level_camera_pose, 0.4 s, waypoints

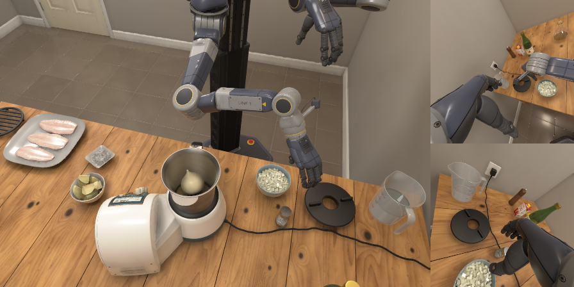R 270 742 507, 0 100 1, 56 1 -83, 75, tips 15 2 124, 21 91 125, 4 92 125, -13 92 122, -27 92 108. L 277 466 730, 0 100 0, -49 0 87, 96, tips 15 12 123, 21 -106 124, 4 -106 125, -13 -107 122, -28 -104 102. Camera 926, 0 77 64, 100 0 0
R568686377500600501556501417075t500500500i500500500m500500500r500500500l500500500 L569617433500600500451500587096t500500500i500500500m500500500r500500500l500500500

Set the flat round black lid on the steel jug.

R590710380500600500572500431075
